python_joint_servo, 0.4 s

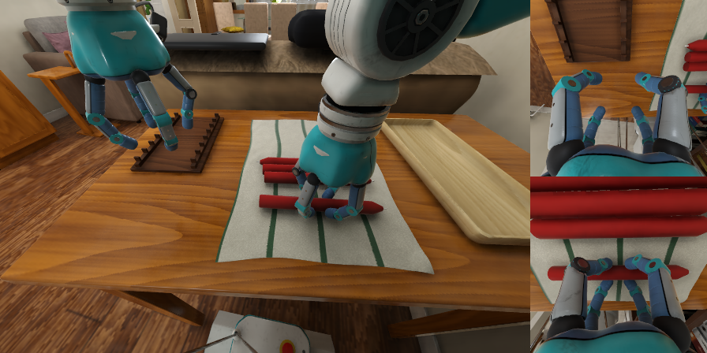R joints 85 26 -96 109 -102 69 51, 334 -39 759, -1 0 -100, -63 -78 0, 28, tips 0 -21 122, 21 0 123, 0 20 123, -21 0 122. L joints 106 58 -114 127 -89 55 45, 353 201 848, 0 0 -100, 78 -63 0, 63, tips 0 38 123, 38 0 123, 0 -38 123, -38 0 123. Torso joints 386. Base. Head 10 45. Camera 158 14 979, 70 12 -71, 17 -98 0
right.servo_j([1.491, 0.457, -1.678, 1.895, -1.785, 1.197, 0.887])
right.gripper.move(0.028)
right.move_thumb(0.000, -0.021, 0.122)
right.move_index(0.021, 0.000, 0.123)
right.move_middle(0.000, 0.020, 0.123)
right.move_ring(-0.021, 0.000, 0.122)
left.servo_j([1.858, 1.012, -1.991, 2.225, -1.550, 0.957, 0.794])
left.gripper.move(0.063)
left.move_thumb(0.000, 0.038, 0.123)
left.move_index(0.038, 0.000, 0.123)
left.move_middle(0.000, -0.038, 0.123)
left.move_ring(-0.038, 0.000, 0.123)
torso.move(0.386)
base.move(0.000, 0.000, 0.000)
head.move(0.175, 0.784)

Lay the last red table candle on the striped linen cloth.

right.servo_j([1.552, 0.489, -1.609, 1.843, -1.673, 1.241, 0.785])
right.gripper.move(0.013)
right.move_thumb(0.000, -0.013, 0.119)
right.move_index(0.007, 0.000, 0.117)
right.move_middle(0.000, 0.007, 0.117)
right.move_ring(-0.010, 0.000, 0.117)
left.gripper.move(0.064)
left.move_thumb(0.000, 0.039, 0.123)
left.move_middle(0.000, -0.039, 0.123)
